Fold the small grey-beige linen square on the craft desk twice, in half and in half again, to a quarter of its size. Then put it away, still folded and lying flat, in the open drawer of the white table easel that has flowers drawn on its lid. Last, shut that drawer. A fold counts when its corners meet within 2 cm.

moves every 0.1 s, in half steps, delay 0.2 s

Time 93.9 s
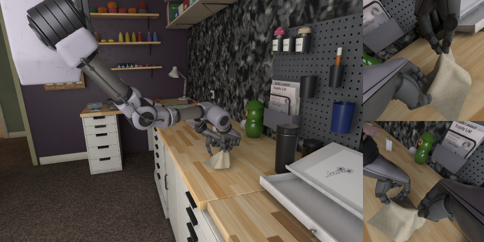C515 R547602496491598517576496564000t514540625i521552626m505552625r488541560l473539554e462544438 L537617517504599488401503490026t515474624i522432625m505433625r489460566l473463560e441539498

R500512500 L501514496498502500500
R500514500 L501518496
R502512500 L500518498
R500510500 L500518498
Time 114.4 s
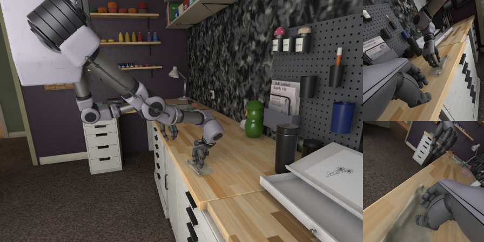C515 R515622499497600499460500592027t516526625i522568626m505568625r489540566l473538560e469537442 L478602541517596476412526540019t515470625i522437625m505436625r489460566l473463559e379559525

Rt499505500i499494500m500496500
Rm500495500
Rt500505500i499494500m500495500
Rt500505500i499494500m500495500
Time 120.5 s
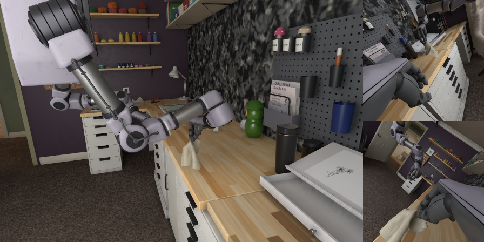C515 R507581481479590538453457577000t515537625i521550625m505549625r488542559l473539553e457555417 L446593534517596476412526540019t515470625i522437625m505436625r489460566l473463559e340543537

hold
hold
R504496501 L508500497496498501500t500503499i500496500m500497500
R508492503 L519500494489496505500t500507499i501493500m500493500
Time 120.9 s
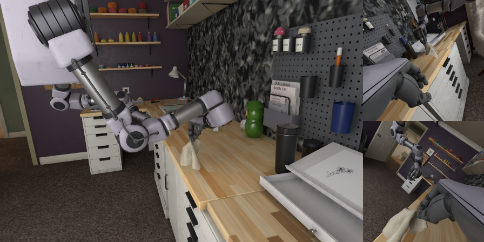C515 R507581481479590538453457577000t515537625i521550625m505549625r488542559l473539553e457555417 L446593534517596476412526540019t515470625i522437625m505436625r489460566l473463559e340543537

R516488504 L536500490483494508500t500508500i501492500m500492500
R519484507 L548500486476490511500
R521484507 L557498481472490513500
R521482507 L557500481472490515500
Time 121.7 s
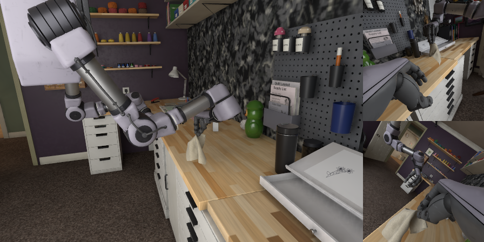C515 R514576483479590538453457577000t515537625i521550625m505549625r488542559l473539553e464552419 L464593528508586449405522521036t515479625i523428625m505428625r489460566l473463559e361556527

R521482507 L557502481472488515500
R523482507 L557502481472488515500
R523480507 L559502481472488515500
R521480507 L559502479472488515500
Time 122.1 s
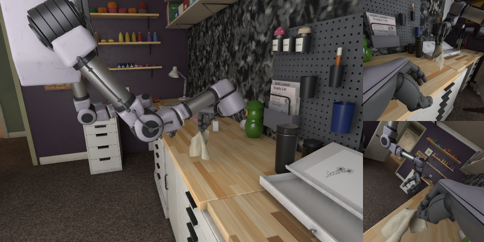C515 R518571485479590538453457577000t515537625i521550625m505549625r488542559l473539553e468548420 L476593523505573432401514508036t515479625i523428625m505428625r489460566l473463559e376560523

R521480507 L557502479470488514500
R523482507 L557502479470488514500
R523482509 L557502481472488515500
R523482507 L557502481472488515500
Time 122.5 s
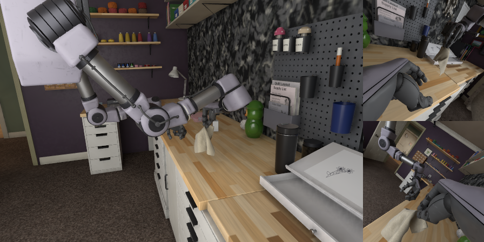C515 R523567486479590538453457577000t515537625i521550625m505549625r488542559l473539553e473545422 L488593518504556417400504498036t515479625i523428625m505428625r489460566l473463559e390560519

R521480507 L557502479472488515500
R521482507 L555502479472488515500
R521482507 L553504479472488513500
R519482507 L551504480474488513500
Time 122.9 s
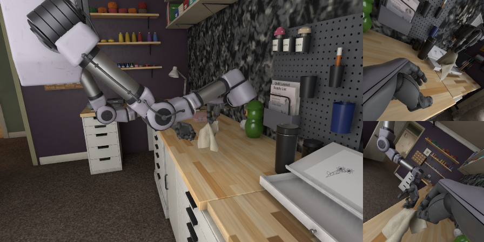C515 R528563488479590538453457577000t515537625i521550625m505549625r488542559l473539553e478540423 L501592513506537407401491490036t515479625i523428625m505428625r489460566l473463559e402559518

R516486504 L538502487481490510500
R510492503 L523500491489494507500
L511500495496498503500
hold
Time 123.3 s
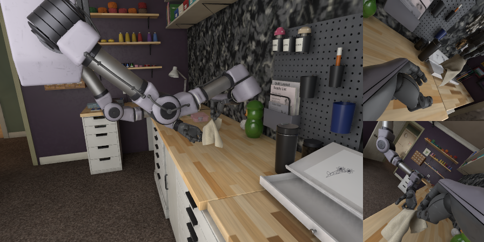C515 R532560489479590538453457577000t515537625i521550625m505549625r488542559l473539553e482536425 L511592509511522403403481485036t515479625i523428625m505428625r489460566l473463559e412556516

hold
hold
hold
hold
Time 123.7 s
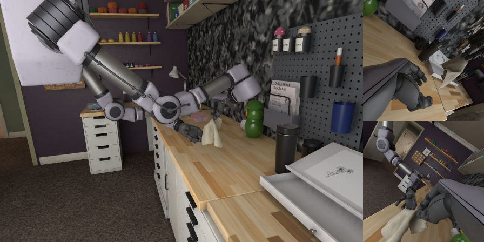C515 R532560489479590538453457577000t515537625i521550625m505549625r488542559l473539553e483536425 L512592509511521403403480485036t515479625i523428625m505428625r489460566l473463559e413555516

hold
hold
hold
hold
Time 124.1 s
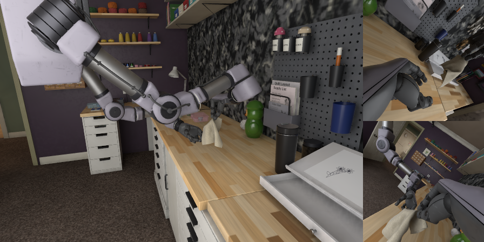C515 R532560489479590538453457577000t515537625i521550625m505549625r488542559l473539553e483536425 L512592509511521403403480485036t515479625i523428625m505428625r489460566l473463559e413555516

hold
hold
L505498491
L511498479
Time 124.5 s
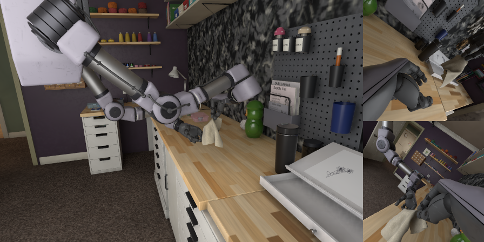C515 R532560489479590538453457577000t515537625i521550625m505549625r488542559l473539553e483536425 L511592509511521403403480485036t515479625i523428625m505428625r489460566l473463559e413555516

L519494462
L527492451
L529492447
L527492451
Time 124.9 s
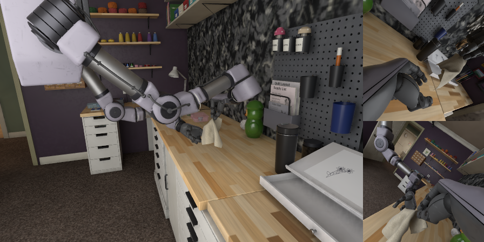C515 R532560490479590538453457577000t515537625i521550625m505549625r488542559l473539553e483536425 L514591503511521403403480485036t515479625i523428625m505428625r489460566l473463559e414555513

L522492458
L517494466
L513496476
L508498485
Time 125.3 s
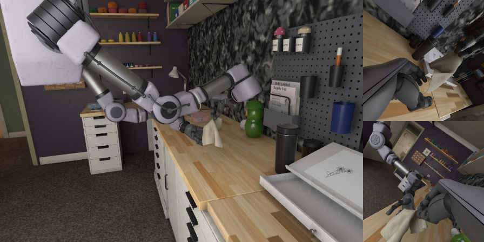C515 R532560489479590538453457577000t515537625i521550625m505549625r488542559l473539553e483536425 L520590493511521403403480485036t515479625i523428625m505428625r489460566l473463559e418555506

L503498492
hold
L500500500
hold
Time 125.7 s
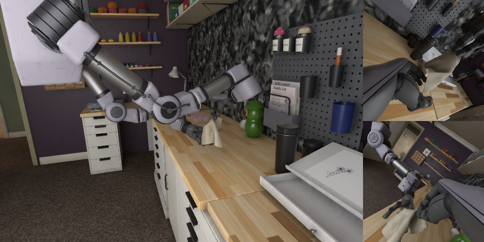C515 R532560489479590538453457577000t515537625i521550625m505549625r488542559l473539553e483536425 L521589490511521403403480485036t515479625i523428625m505428625r489460566l473463559e419554503

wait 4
R500498500 L500500500494498499500t500497500i500503500m500502500
R500494500 L500498500488496498500t500496499i500501500m500501500r500500499
R500490500 L498496500480494495500t500493499i500503500m500502500r500500497l500500498
R502488500 L500494498472492494500t500499500i500501500m500502500r500501500l500499500
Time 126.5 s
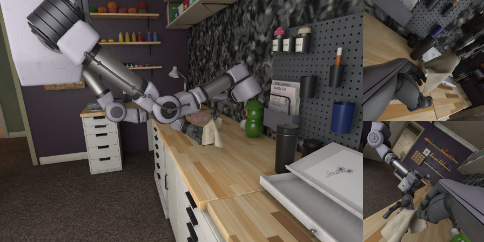C515 R532560489479590538453457577000t515537625i521550625m505549625r488542559l473539553e483536425 L521589490511519403403480485035t515478625i523428625m505428625r489460566l473463559e419554503

R500486500 L500492498469492494500t500498500i500502500r500500501
R500486500 L500492498467490494500t500502500i500500501l500500501
R500486500 L498492500467490494500t500502500i500499500
R500486500 L498492498466490496500i500500499
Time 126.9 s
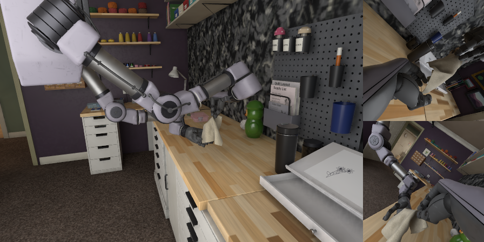C515 R532557489479590538453457577000t515537625i521550625m505549625r488542559l473539553e483536425 L521587490517501401403481484028t515474624i522431625m505431625r489460566l473462559e418555505

R500484500 L500490498466490496500i500500499
R500484500 L501492496467492494500
R500486500 L498494498467492494500
R500488500 L498494498471492494500
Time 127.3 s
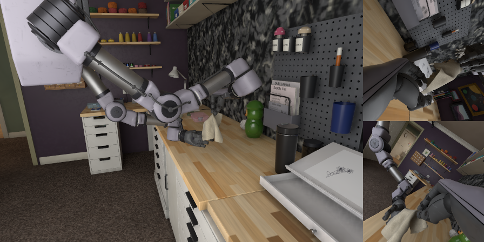C515 R532554489479590538453457577000t515537625i521550625m505549625r488542559l473539553e483535425 L522584490523475406404480481030t515476624i522431625m505431625r489460566l473462559e418555507

R500490500 L498494498478492497500
R500494500 L500496498484496498500
L500500498492498499500
hold
